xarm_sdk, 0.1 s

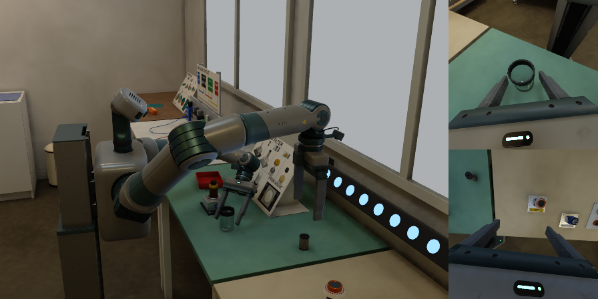R 540 -481 338, 0 0 -100, 0 -100 0, 128. L 441 47 48, -50 -50 -71, -71 70 0, 86. Base. Camera 38 -1575 890, 22 92 -31, 97 -23 0
right.set_servo_cartesian([540.2, -480.5, 338.0, -179.9, 0.1, 0.0])
right.set_gripper_position(850)
left.set_servo_cartesian([440.6, 46.6, 48.3, 179.7, -45.1, -134.2])
left.set_gripper_position(569)
base.move(0.0, 0.0, 0.0)

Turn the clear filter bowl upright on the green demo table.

right.set_servo_cartesian([540.2, -480.3, 338.1, -180.0, 0.1, 0.0])
left.set_servo_cartesian([434.7, 40.8, 39.7, 179.7, -45.0, -134.1])
base.move(0.0, -0.1, 0.0)
